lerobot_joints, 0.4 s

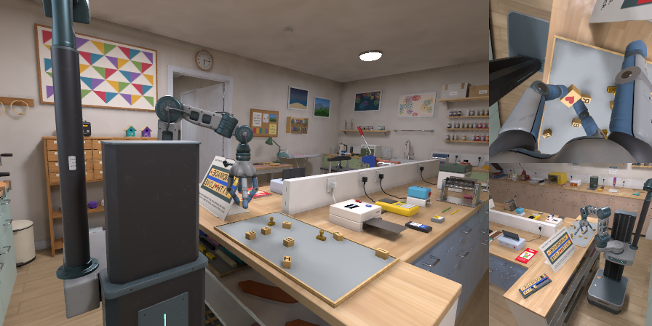R joints 57 64 -4 118 0 66 0, 1 -393 148, 0 -1 -100, -51 -86 1, 20, tips 0 -19 158, 118 0 144, 0 20 158, -114 0 146. Torso joints 576. Base. Camera -766 179 417, 79 -60 -13, -60 -80 3
{"j1.pos": 56.8, "j2.pos": 63.8, "j3.pos": -4.2, "j4.pos": 117.8, "j5.pos": -0.1, "j6.pos": 66.0, "j7.pos": 0.2, "grip.pos": 13, "thumb_x.pos": 0.0, "thumb_y.pos": -19.0, "thumb_z.pos": 157.6, "index_x.pos": 118.0, "index_y.pos": 0.0, "index_z.pos": 143.6, "middle_x.pos": 0.0, "middle_y.pos": 20.3, "middle_z.pos": 157.8, "ring_x.pos": -114.2, "ring_y.pos": 0.0, "ring_z.pos": 146.0, "t1.pos": 575.6, "forward.pos": 0.0, "left.pos": 0.0, "turn_left.pos": 0.0}

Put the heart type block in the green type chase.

{"j1.pos": 49.0, "j2.pos": 61.1, "j3.pos": -8.2, "j4.pos": 120.6, "j5.pos": -0.4, "j6.pos": 67.7, "j7.pos": 2.1, "grip.pos": 3, "thumb_x.pos": 0.0, "thumb_y.pos": -16.3, "thumb_z.pos": 156.5, "index_x.pos": 118.0, "index_y.pos": 0.0, "index_z.pos": 142.9, "middle_x.pos": 0.0, "middle_y.pos": 15.4, "middle_z.pos": 156.0, "ring_x.pos": -114.1, "ring_y.pos": 0.0, "ring_z.pos": 146.1, "t1.pos": 575.6, "forward.pos": -0.1, "left.pos": 0.0, "turn_left.pos": 0.0}
